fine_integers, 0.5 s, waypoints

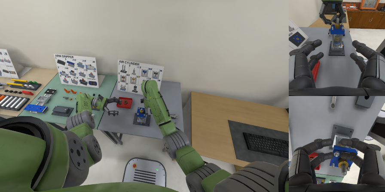R 487 39 148, 0 0 -100, -97 -25 0, 14, tips 19 -15 131, 18 15 130, -18 16 130, -18 -16 130. L 461 258 160, 0 -97 -26, -100 0 0, 72, tips 18 44 147, 18 -44 147, -18 -43 147, -18 44 146. Base. Camera 107 12 843, 58 8 -81, 14 -99 0
48677,3881,14828,-24846,19176,37,1388,1864,-1492,13059,1842,1497,13042,-1842,1570,13015,-1842,-1566,13024,46141,25810,15955,13973,-13975,10745,7223,1843,4401,14657,1842,-4421,14673,-1842,-4340,14689,-1842,4434,14637,0,0,0

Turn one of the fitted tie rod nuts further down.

49444,4448,14773,-28935,12261,54,1469,1865,-1516,13066,1842,1560,13042,-1842,1570,13115,-1842,-1551,13088,46124,25890,15982,13954,-14026,10701,7269,1842,4387,14658,1842,-4432,14673,-1842,-4372,14690,-1842,4394,14716,-9,1,-1
